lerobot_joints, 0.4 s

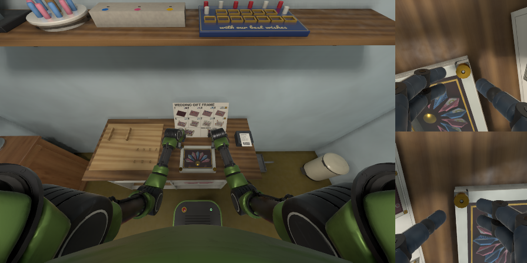R joints -14 7 85 -9 -54 -166, 567 -117 905, -4 -1 -100, -100 -5 4, 38, tips 0 -28 145, 12 27 147, -12 27 147. L joints -11 6 85 9 -54 166, 564 119 906, -4 1 -100, 93 -37 -4, 37, tips 0 28 146, 12 -27 147, -12 -26 146. Torso joints 794. Base. Head 0 57. Camera 124 1 1786, 53 0 -85, 0 -100 0
{"right_j1.pos": -14.0, "right_j2.pos": 6.5, "right_j3.pos": 84.5, "right_j4.pos": -9.0, "right_j5.pos": -53.6, "right_j6.pos": -166.1, "right_grip.pos": 30, "right_thumb_x.pos": 0.0, "right_thumb_y.pos": -27.7, "right_thumb_z.pos": 144.9, "right_index_x.pos": 11.5, "right_index_y.pos": 27.3, "right_index_z.pos": 146.7, "right_middle_x.pos": -11.5, "right_middle_y.pos": 27.0, "right_middle_z.pos": 146.8, "left_j1.pos": -10.7, "left_j2.pos": 6.1, "left_j3.pos": 85.3, "left_j4.pos": 8.7, "left_j5.pos": -54.1, "left_j6.pos": 166.2, "left_grip.pos": 30, "left_thumb_x.pos": 0.0, "left_thumb_y.pos": 27.7, "left_thumb_z.pos": 145.6, "left_index_x.pos": 11.5, "left_index_y.pos": -27.2, "left_index_z.pos": 146.6, "left_middle_x.pos": -11.5, "left_middle_y.pos": -26.4, "left_middle_z.pos": 146.4, "t1.pos": 793.6, "forward.pos": 0.0, "left.pos": 0.0, "turn_left.pos": 0.0, "pan.pos": -0.1, "tilt.pos": 57.4}

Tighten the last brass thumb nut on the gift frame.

{"right_j1.pos": -14.0, "right_j2.pos": 6.3, "right_j3.pos": 84.8, "right_j4.pos": -9.0, "right_j5.pos": -53.7, "right_j6.pos": -166.1, "right_grip.pos": 30, "right_thumb_x.pos": 0.0, "right_thumb_y.pos": -27.7, "right_thumb_z.pos": 144.9, "right_index_x.pos": 11.5, "right_index_y.pos": 27.2, "right_index_z.pos": 146.8, "right_middle_x.pos": -11.5, "right_middle_y.pos": 26.9, "right_middle_z.pos": 146.9, "left_j1.pos": -10.6, "left_j2.pos": 5.9, "left_j3.pos": 85.7, "left_j4.pos": 8.7, "left_j5.pos": -54.3, "left_j6.pos": 166.1, "left_grip.pos": 30, "left_thumb_x.pos": 0.0, "left_thumb_y.pos": 27.6, "left_thumb_z.pos": 145.3, "left_index_x.pos": 11.5, "left_index_y.pos": -27.1, "left_index_z.pos": 146.6, "left_middle_x.pos": -11.5, "left_middle_y.pos": -26.6, "left_middle_z.pos": 146.5, "t1.pos": 793.6, "forward.pos": -0.1, "left.pos": 0.0, "turn_left.pos": 0.0, "pan.pos": 0.0, "tilt.pos": 57.3}
